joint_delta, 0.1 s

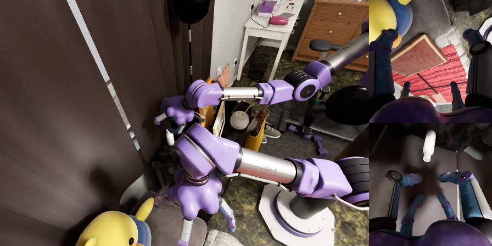R joints 50 -16 48 -11 -77 0, 888 -138 945, 60 -24 -76, 69 63 36, 66, tips 0 -43 179, 43 0 179, 0 43 179, -43 0 179. L joints 55 -1 60 44 -143 128, 759 298 1007, 8 19 -98, -24 -95 -20, 195, tips 0 110 179, 110 0 179, 0 -110 179, -110 0 179. Camera 743 452 1568, 7 -67 -74, -100 -4 -6

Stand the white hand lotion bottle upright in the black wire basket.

R498501499498502502486t500505499i493500499m500493498r507500499
